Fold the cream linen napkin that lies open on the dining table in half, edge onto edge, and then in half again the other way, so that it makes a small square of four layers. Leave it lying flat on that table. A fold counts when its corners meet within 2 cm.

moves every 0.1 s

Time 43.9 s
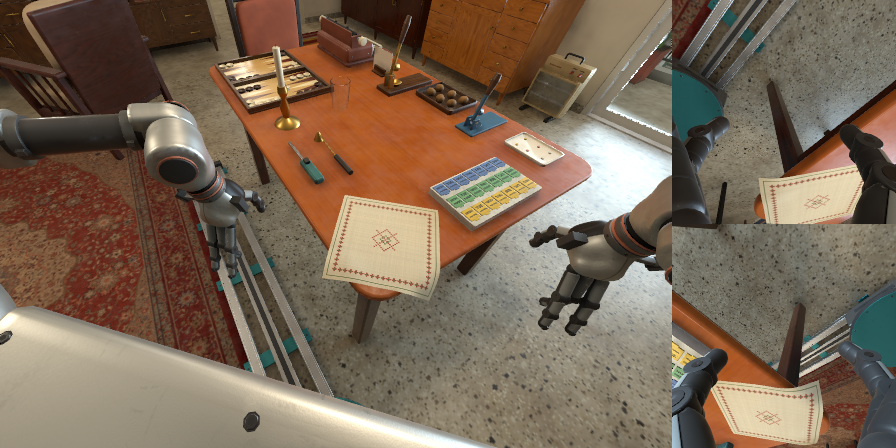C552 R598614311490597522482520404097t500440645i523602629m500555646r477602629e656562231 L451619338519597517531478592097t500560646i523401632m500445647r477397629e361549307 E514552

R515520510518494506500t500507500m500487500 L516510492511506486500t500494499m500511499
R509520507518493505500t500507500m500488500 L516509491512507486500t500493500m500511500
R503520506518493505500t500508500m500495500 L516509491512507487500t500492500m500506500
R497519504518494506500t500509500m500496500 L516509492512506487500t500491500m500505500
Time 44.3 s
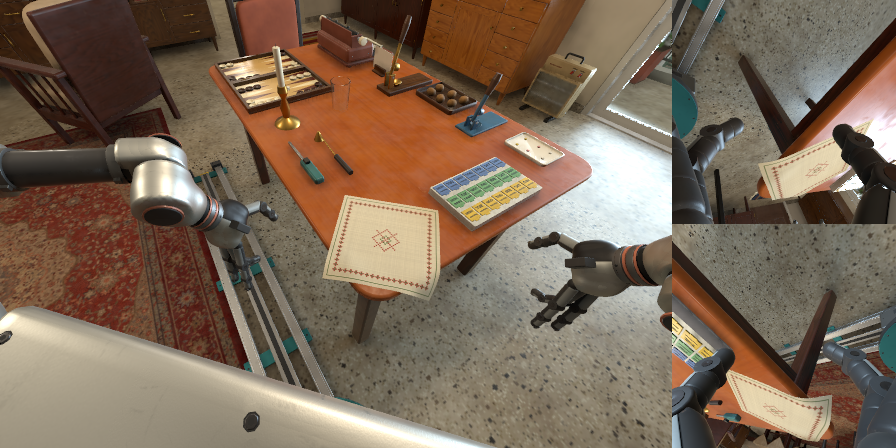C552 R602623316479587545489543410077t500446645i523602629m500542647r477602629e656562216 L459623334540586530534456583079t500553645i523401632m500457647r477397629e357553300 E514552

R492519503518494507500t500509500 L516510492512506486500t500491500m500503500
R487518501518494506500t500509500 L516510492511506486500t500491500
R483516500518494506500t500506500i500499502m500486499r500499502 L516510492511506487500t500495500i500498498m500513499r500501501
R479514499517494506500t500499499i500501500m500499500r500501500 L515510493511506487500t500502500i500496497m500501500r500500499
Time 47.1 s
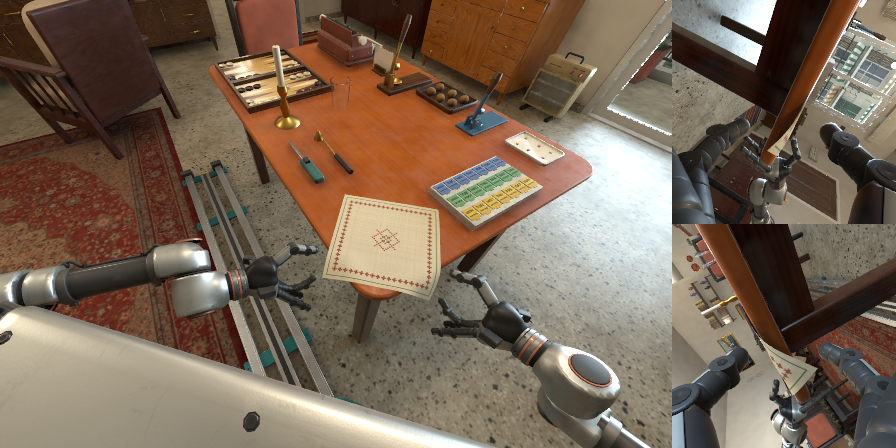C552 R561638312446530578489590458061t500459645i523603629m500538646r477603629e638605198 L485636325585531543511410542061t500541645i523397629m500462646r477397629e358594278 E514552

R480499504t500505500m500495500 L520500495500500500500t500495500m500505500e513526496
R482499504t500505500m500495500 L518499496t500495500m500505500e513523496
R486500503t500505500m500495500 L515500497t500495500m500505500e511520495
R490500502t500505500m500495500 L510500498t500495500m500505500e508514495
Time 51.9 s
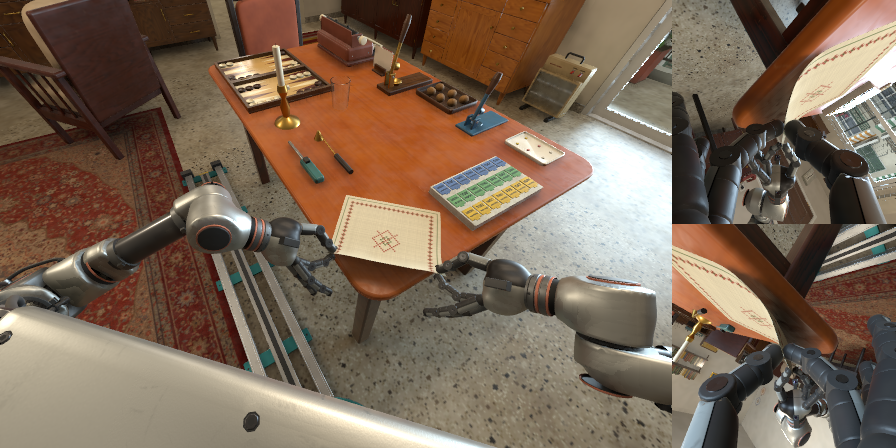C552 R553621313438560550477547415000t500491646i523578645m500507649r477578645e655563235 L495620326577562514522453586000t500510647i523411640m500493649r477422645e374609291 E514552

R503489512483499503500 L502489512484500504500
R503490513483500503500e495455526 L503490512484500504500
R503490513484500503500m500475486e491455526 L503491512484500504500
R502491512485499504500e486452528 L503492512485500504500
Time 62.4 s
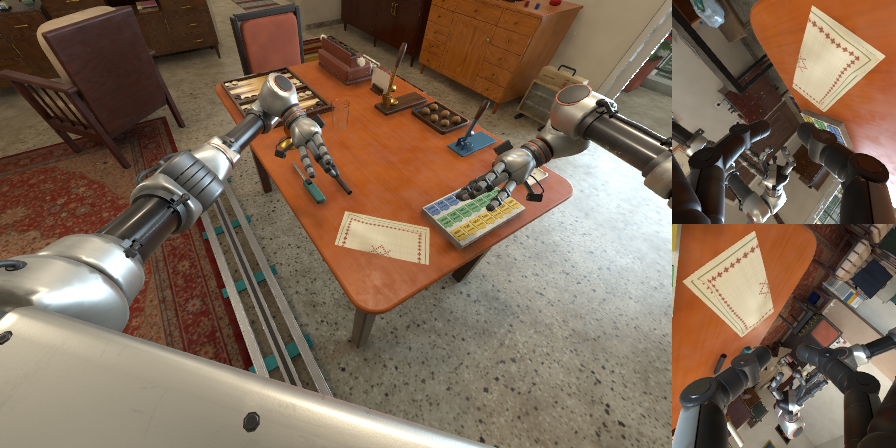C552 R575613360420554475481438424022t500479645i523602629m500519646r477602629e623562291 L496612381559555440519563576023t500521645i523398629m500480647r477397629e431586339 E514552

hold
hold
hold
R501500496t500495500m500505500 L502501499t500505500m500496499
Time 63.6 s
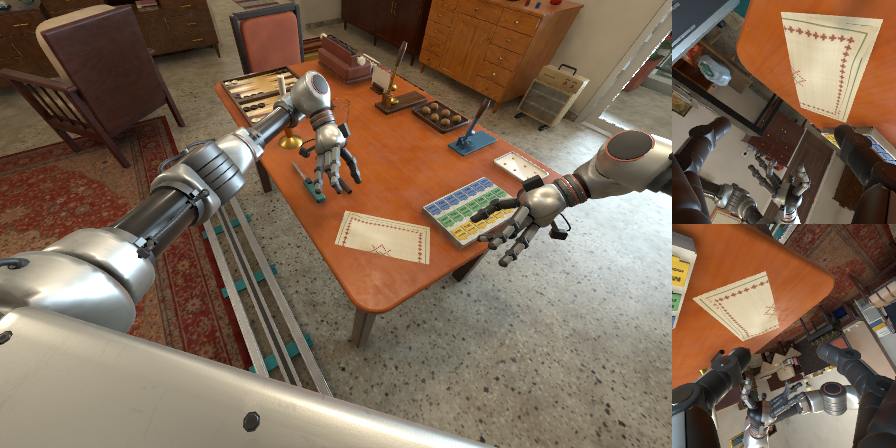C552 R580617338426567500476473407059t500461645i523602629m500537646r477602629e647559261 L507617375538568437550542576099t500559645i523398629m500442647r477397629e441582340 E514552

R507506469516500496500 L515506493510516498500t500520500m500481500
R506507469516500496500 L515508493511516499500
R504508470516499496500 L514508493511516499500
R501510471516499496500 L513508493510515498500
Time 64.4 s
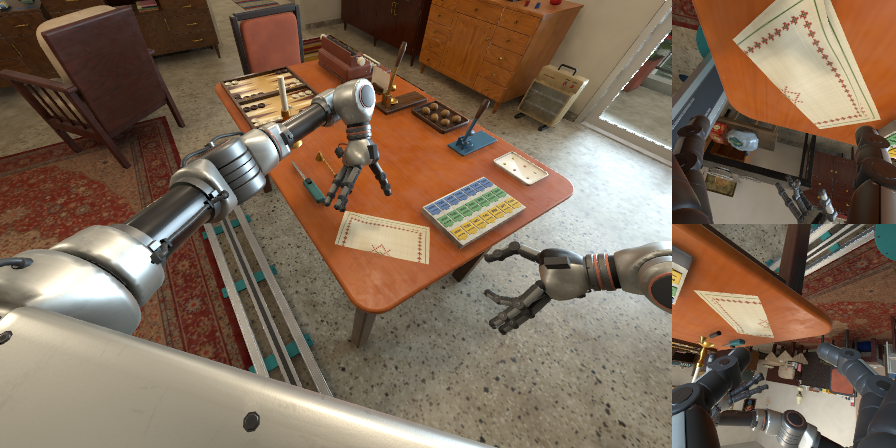C552 R580627314435568534476524406059t500461645i523602629m500537646r477602629e657560224 L519626369513585450584517552126t500576645i523398629m500426647r477397629e451580340 E514552

R489519479516500496500 L512510493510515498500
R487518482515500496500 L511509494509515498500
R487518485514501496500 L510510494509514499500
R487516488513501497500 L509509495509512499500
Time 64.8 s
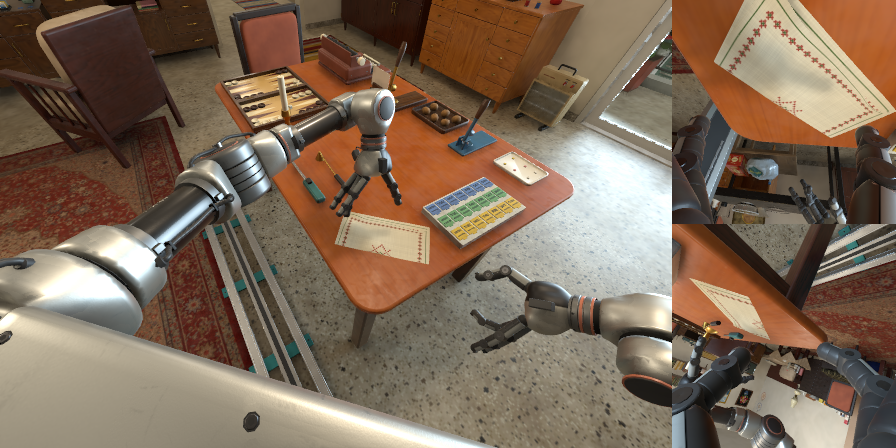C552 R575635306439563548478545413059t500460645i523602629m500537646r477602629e656564215 L524630366505592461594509534126t500576645i523398629m500426647r477397629e454580340 E514552

R488514489512500498500 L508508495508511499500
R489513491511500498500 L507507496507510498500
R488514491511500497500 L507508496506510498500
R486514491512499497500 L507509496506510499500
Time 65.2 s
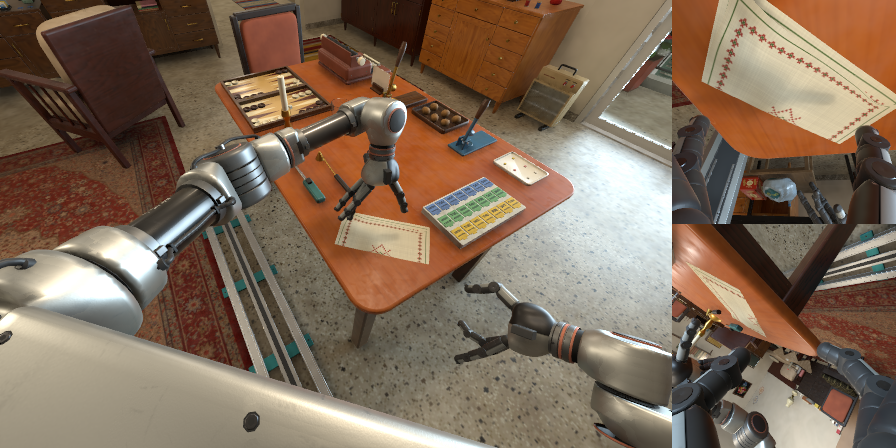C552 R569641302441556558480559422059t500460645i523602629m500537646r477602629e654573210 L527634365502595470598504519126t500576645i523398629m500426647r477397629e454581339 E514552

R486515491512499497500 L507509496507511499500
R483516491513500497500 L508510495508512499500
R479518491515500497500 L508512494510514498500
R477519492516500496500 L508513494511515498500
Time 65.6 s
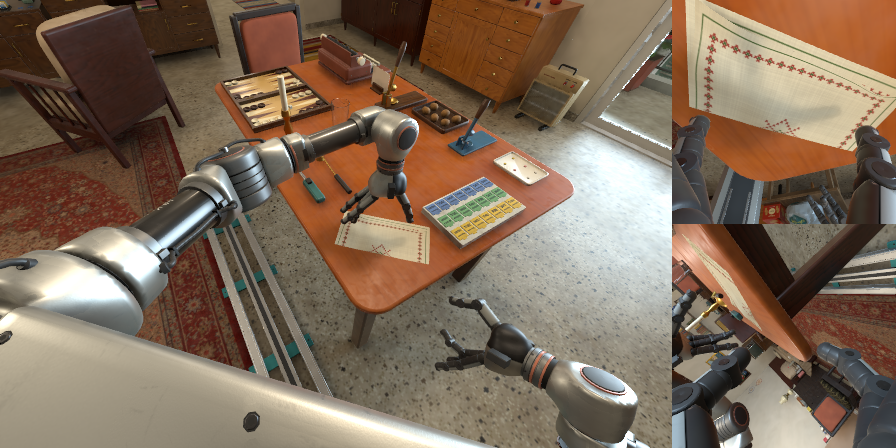C552 R561648299443546568484575436059t500460645i523602629m500537646r477602629e646591200 L530639363499599483600501499126t500576645i523398629m500426647r477397629e454582339 E514552

R475518494517501496500 L507514495510515498500
R474516497516501496500 L506515496510515498500
R473514498515500496500 L505515496510515498500
R474512500511500497500 L504515497507511499500
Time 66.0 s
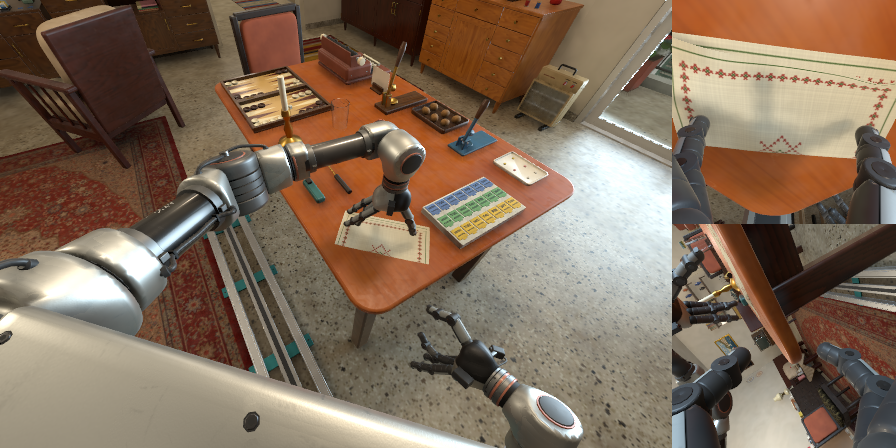C552 R549654298446532578489589455059t500461645i523602629m500537646r477602629e623614183 L533645361500600498597500476126t500576645i523398629m500426647r477397629e453584339 E514552

R477510502 L502514498
R483506503 L502511500501501500500
R489503502 L501507501
R494502501500500500500 L500505500
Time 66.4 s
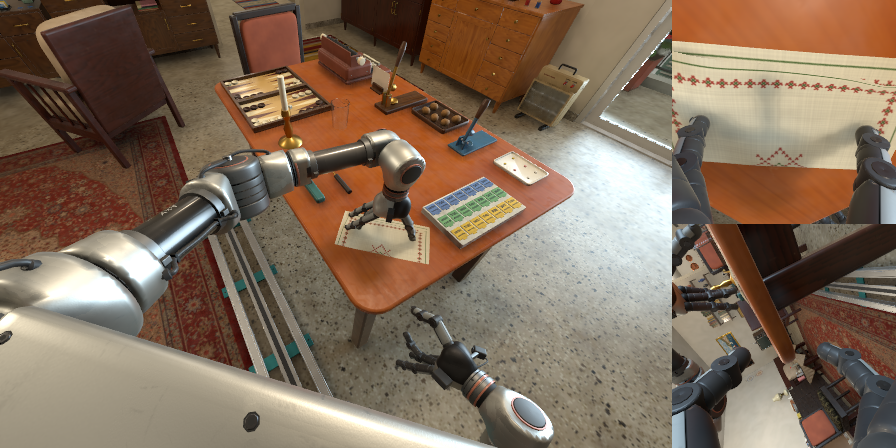C552 R543657298446531579489590457059t500460645i523602629m500537646r477602629e615621182 L533650361500600500597500474126t500576645i523398629m500426647r477397629e454586338 E514552

L500505499
R499500500 L500506500
R500500500 L500505500
L500503500
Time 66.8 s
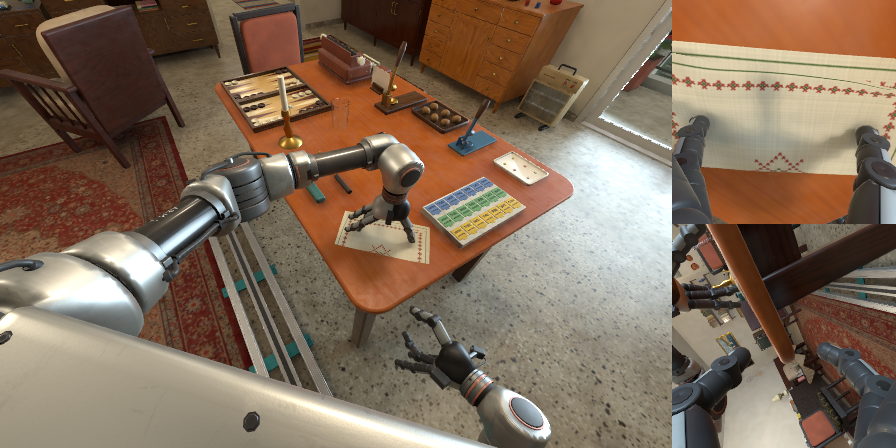C552 R542657298446531579489590458059t500460645i523602629m500537646r477602629e614621182 L533652361500600500597500474126t500576645i523398629m500425647r477397629e454587337 E514552

hold
Lm500501500
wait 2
Lt500500499
Lm500501500
L500501499500499500500
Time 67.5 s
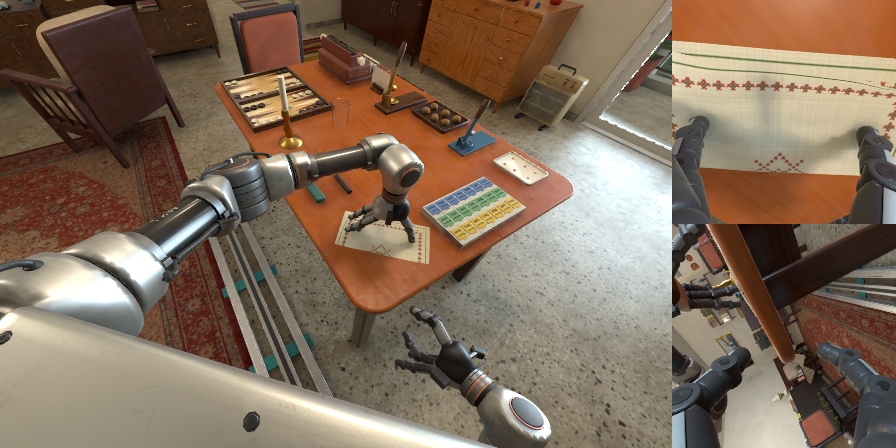C552 R542657299446531579489590458059t500460645i523602629m500537646r477602629e614621182 L533652361500600500597500475126t500576644i523398629m500425646r477397629e454587337 E514552

L500501498500497500500
L499501497500494500500
L498500495500491500500
L498500493500488500500t500500501
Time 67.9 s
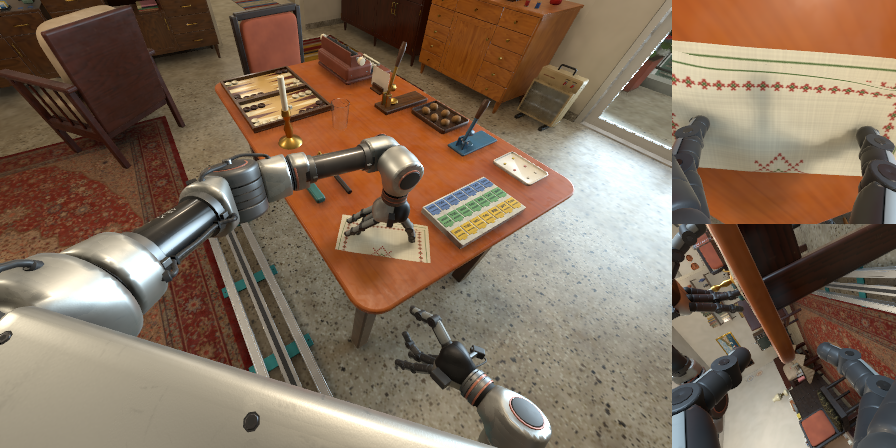C552 R542657299446531579489590458059t500460645i523602629m500537646r477602629e614621182 L533652359500600500599500485126t500576644i523398629m500426646r477397629e453587337 E514552

L498501491499486500500e496508497
L498500491499486500500
L498501491500485500500
L497501490500485500500t500499500
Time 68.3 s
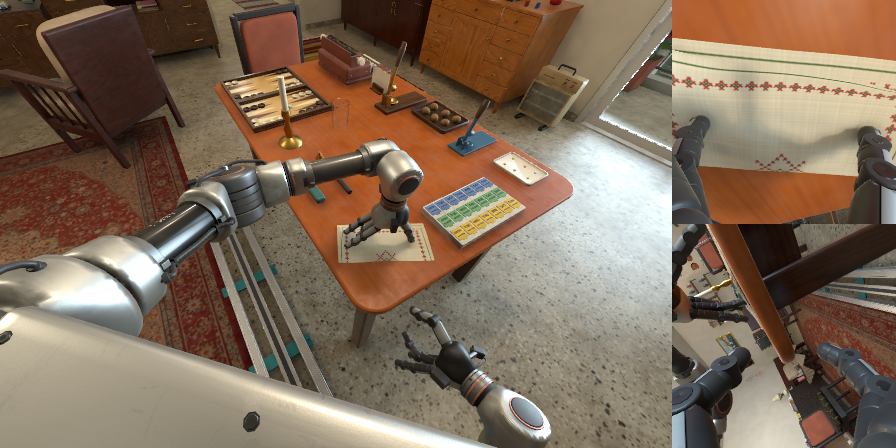C552 R542657299446531579489590458059t500460645i523602629m500537646r477602629e614621182 L532652355500600500600500508126t500577645i523398629m500426646r477397629e451590336 E514552

L497500490500485500500
L498501491500485500500t500498500
L498501491500485500500
L497501491500485500500
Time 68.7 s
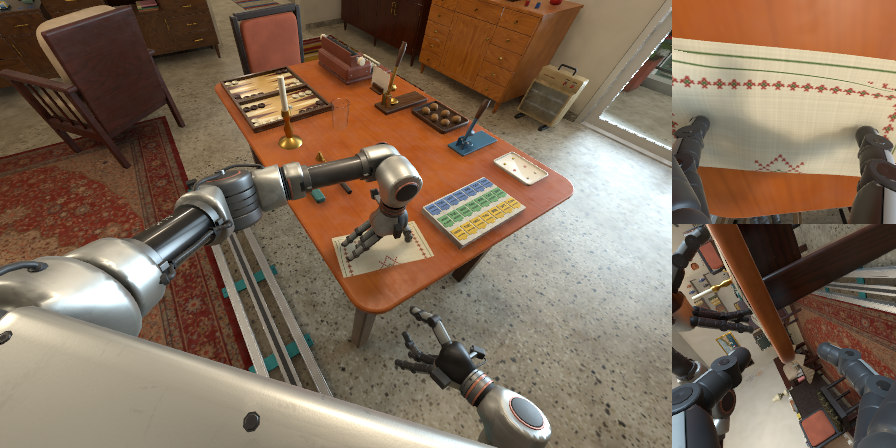C552 R542657298446531579489590458059t500460645i523602629m500537646r477602629e614621182 L531652351500600500595500530126t500575645i523398629m500426646r477397629e449592336 E514552

L497501491500485500500t500499501
L497500491499486500500
L497500490499486500500
L498501490500485500500
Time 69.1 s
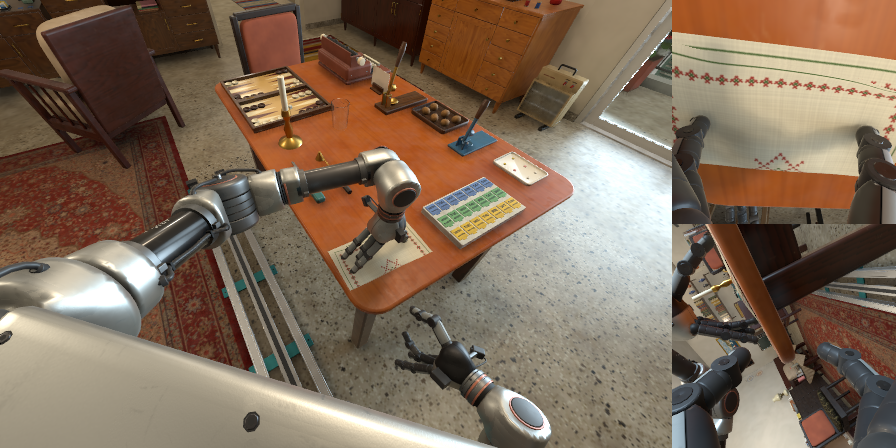C552 R542657298446531579489590458059t500460645i523602629m500537646r477602629e614621182 L529652347500600500586500551126t500576645i523398629m500426646r477397629e447594335 E514552

L498501490500485500500
L497501491500485500500
L496501491500485500500
L497501491499485501500t500499500
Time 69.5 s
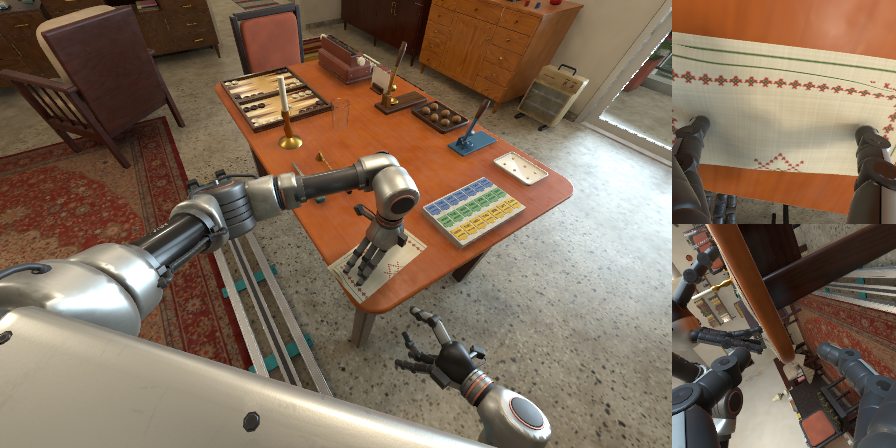C552 R542657299446531579489590458059t500460645i523602629m500537646r477602629e614621182 L528652343500600500572500569126t500576645i523398629m500426646r477397629e445597334 E514552

L497501491499486501500
L497501490500486500500
L496501490500485500500
L497500491500485500500
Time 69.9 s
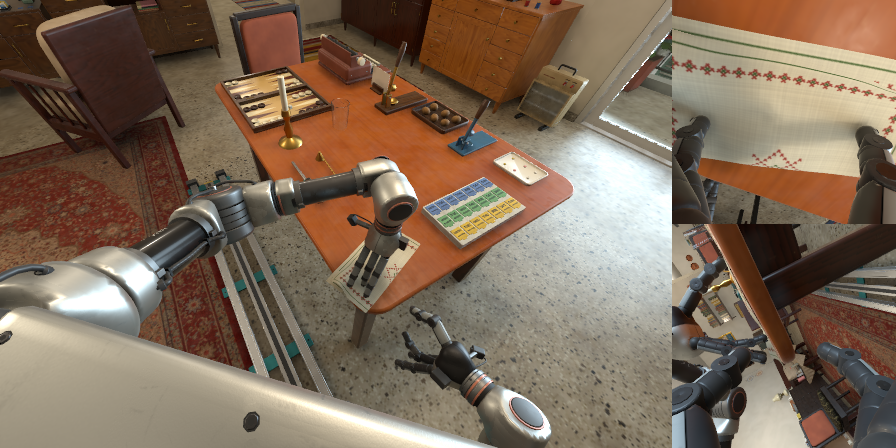C552 R542657299446531579489590458059t500460645i523602629m500537646r477602629e614621182 L527652338500600500555500584126t500576645i523398629m500426646r477397629e444599333 E514552

L497500491500485500500
L497501490500486500500e498510494
L497501490500486500500t500501500
L498500491499487500500
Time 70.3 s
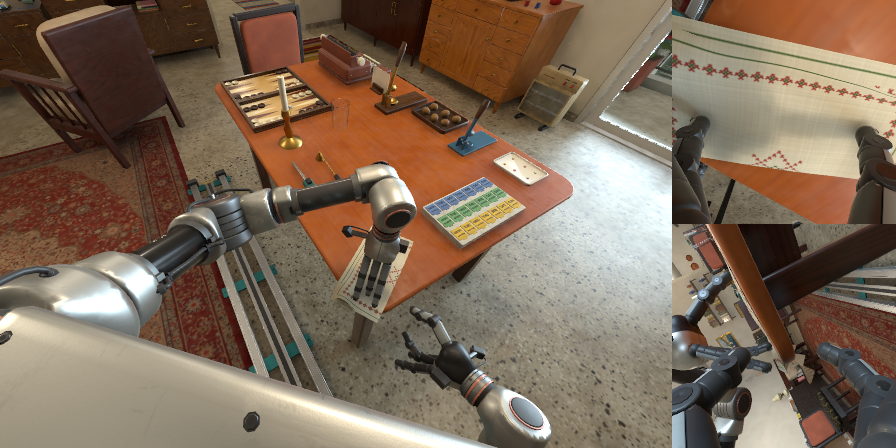C552 R542657299446531579489590458059t500460645i523602629m500537646r477602629e614621182 L525652334500600500535500594126t500576645i523398629m500426646r477397629e443603331 E514552

L498501493500489500500
L499501495500492500500t500499500
L499500497500496501500
L499500498500498500500
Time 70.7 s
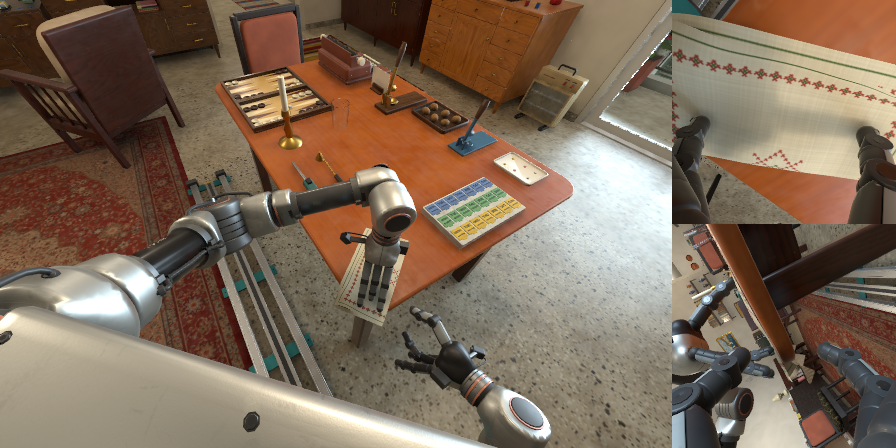C552 R542657299446531579489590458059t500460645i523602629m500537646r477602629e614621182 L525652332500600500525500597126t500576645i523398629m500426646r477397629e442604330 E514552

L500500499500499500500t500499501
hold
hold
hold
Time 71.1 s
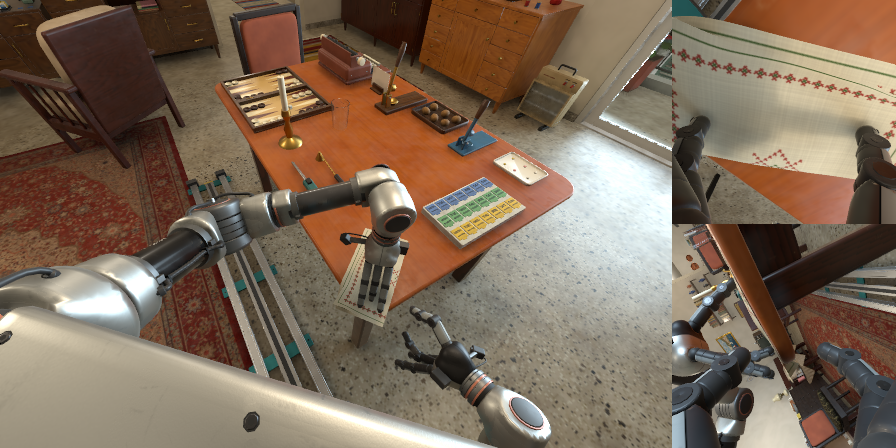C552 R542657299446531579489590458059t500460645i523602629m500537646r477602629e614621182 L525652332500600500525500597126t500576645i523398629m500426646r477397629e442604330 E514552

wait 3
L500501500500500500500
L500501500501500500500t500500499
hold
L500501500500498500500
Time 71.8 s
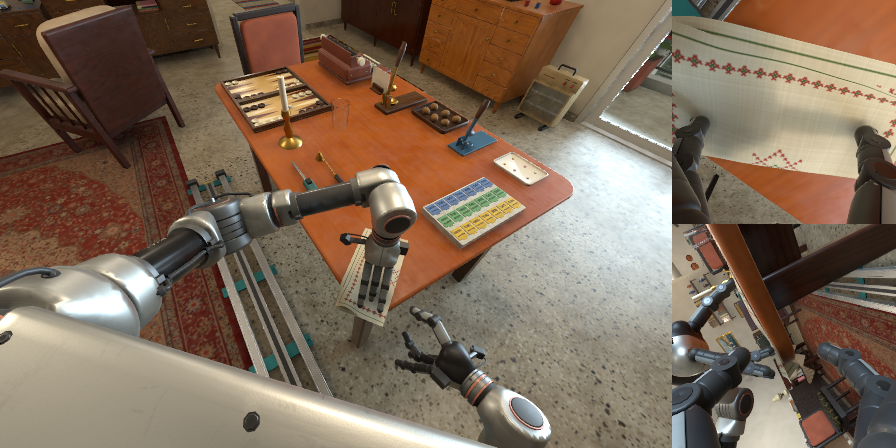C552 R542657299446531579489590458059t500460645i523602629m500537646r477602629e614621182 L525652332500600501525499597126t500575645i523398629m500426646r477397629e442604330 E514552

L501501499500497500500t500501500
L502501498500496500500
L503501497501495500500
L503501498501495499500
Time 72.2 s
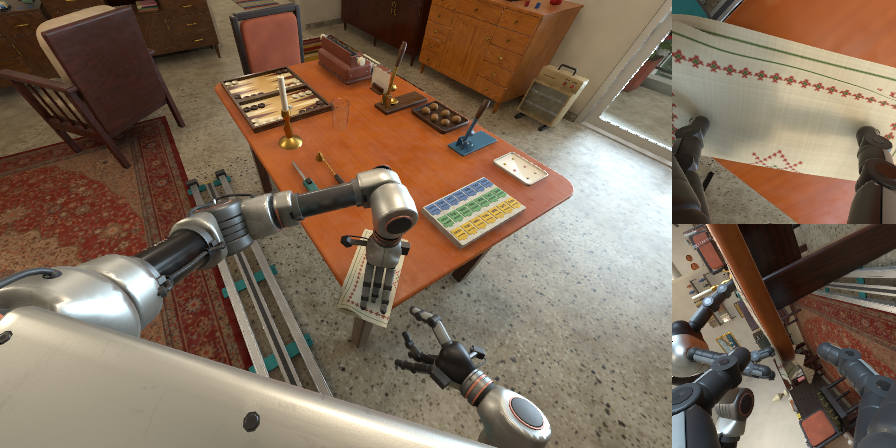C552 R542657299446531579489590458059t500460645i523602629m500537646r477602629e614621182 L526652331500600501519499598126t500576645i523398629m500426646r477397629e443605329 E514552

L503501498501495499500
L502501498501495500500m500501501
L502501498500496500500
hold
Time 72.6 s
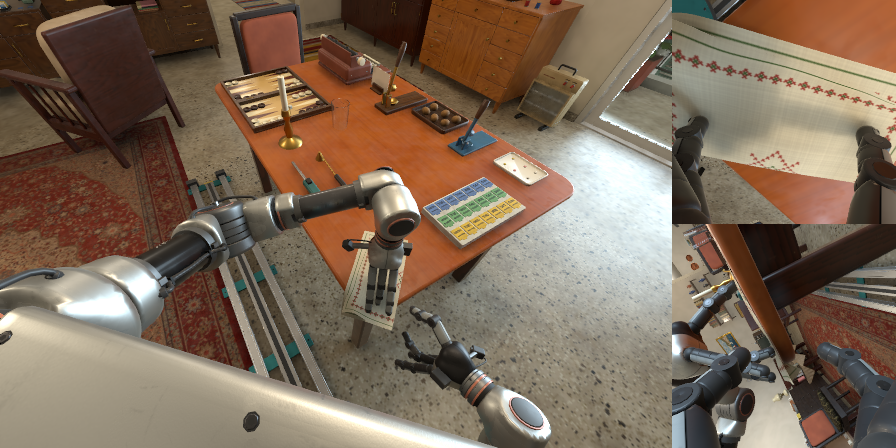C552 R542657299446531579489590458059t500460645i523602629m500537646r477602629e614621182 L526652330500600500512500599126t500576645i523398629m500425646r477397629e444606328 E514552

L500501500501499500500m500502501
hold
hold
hold
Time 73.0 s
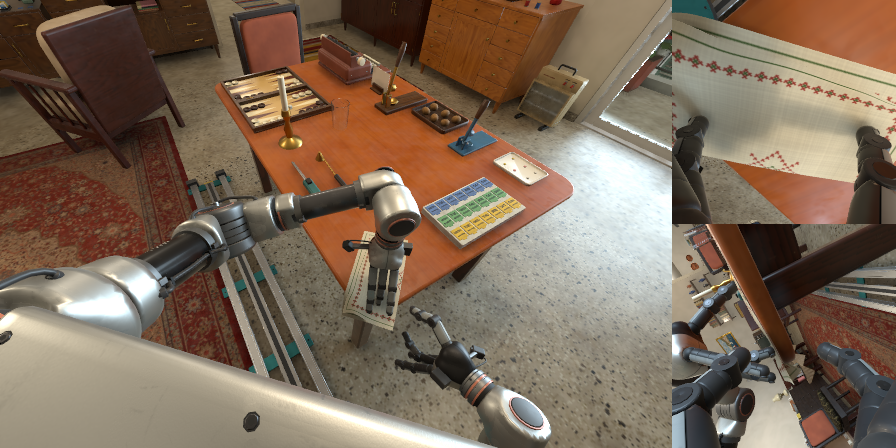C552 R542657299446531579489590458059t500460645i523602629m500537646r477602629e614621182 L526652330500600501512499599126t500576645i523398629m500425646r477397629e444606328 E514552

Lm500503501
hold
hold
hold
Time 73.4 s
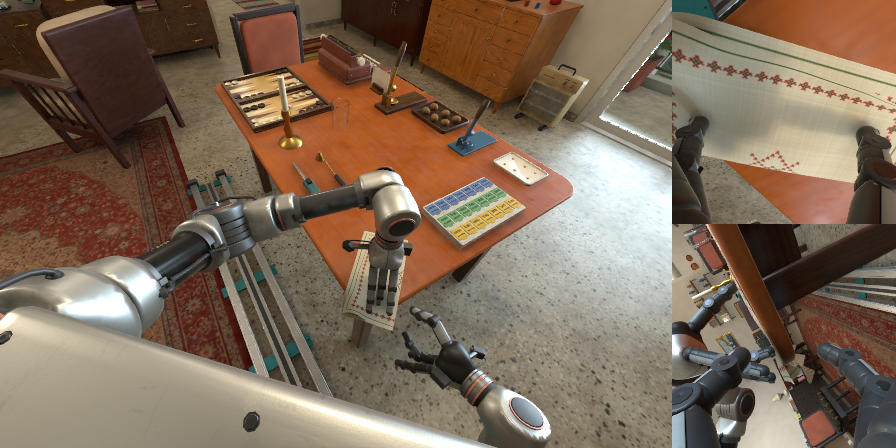C552 R542657299446531579489590458059t500460645i523602629m500537646r477602629e614621182 L526652330500600501512499599126t500576645i523398629m500425646r477397629e444606328 E514552

hold
Lm500503501
hold
Lm500504502
Lt500497500m500505501
L500498501t500492500m500509501
L500493501t500488500m500513500e500493505
L498484500t500489500m500511500e499489508
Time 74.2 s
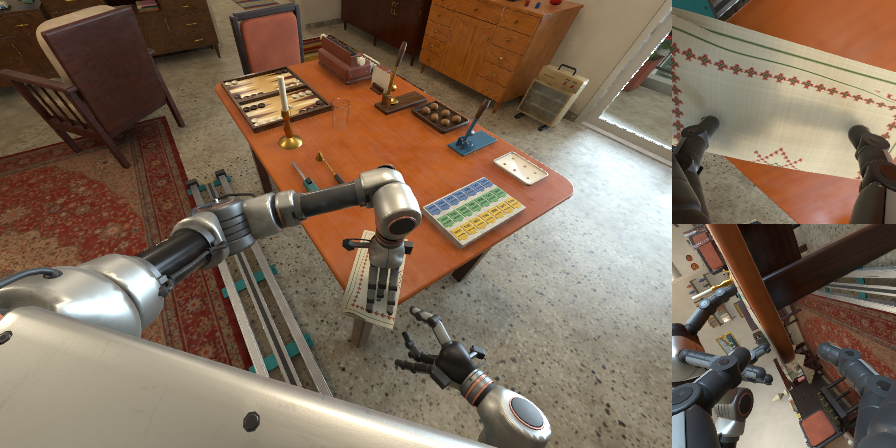C552 R542657298446531579489590457059t500460645i523602629m500537646r477602629e614621182 L526650330500600501511499599113t500567645i523398629m500436647r477397629e444605329 E514552

L495477499t500491499m500510499
L489476498501500499500t500493499m500511499
L484479497502502497500t500494500m500511500
L478485496506504494500t500494500m500512500
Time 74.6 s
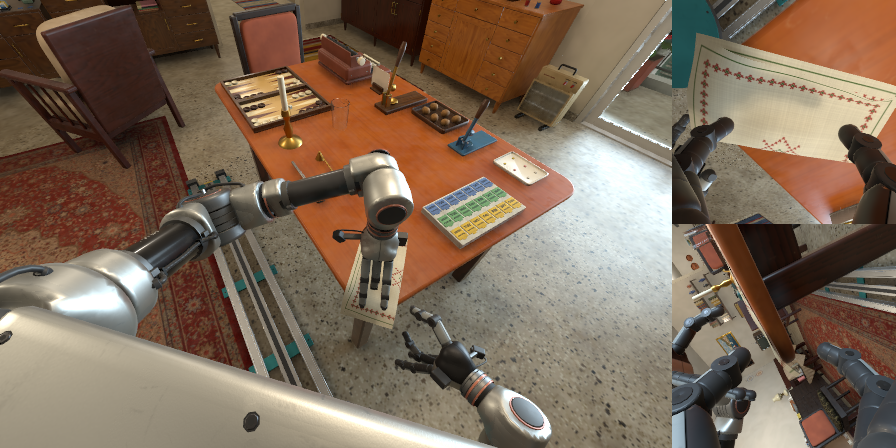C552 R542657298446531579489590458059t500460645i523602629m500537646r477602629e614621182 L521640329504600504514495599093t500559645i523398629m500449647r477397629e439601332 E514552

L474491495510506491500t500493500m500513500
L472496494512507489500t500492500m500505500
L471498494512508488500t500491500m500505500
L471500494511508488500t500491500m500503500
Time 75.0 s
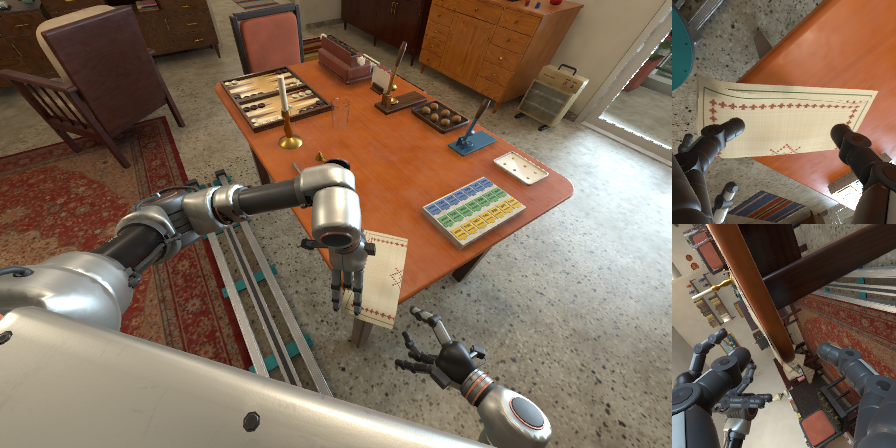C552 R542657298446531579489590458059t500460645i523602629m500537646r477602629e614621182 L509638327522595521521474594076t500551645i523398629m500457647r477397629e419601330 E514552

L471500494511508488500t500491500
L472500495512508488500t500500499m500504500
L472500495512507488500t500490499i500503503m500521496r500502502
L471501494512507488500t500499500i500499500m500501500r500500499
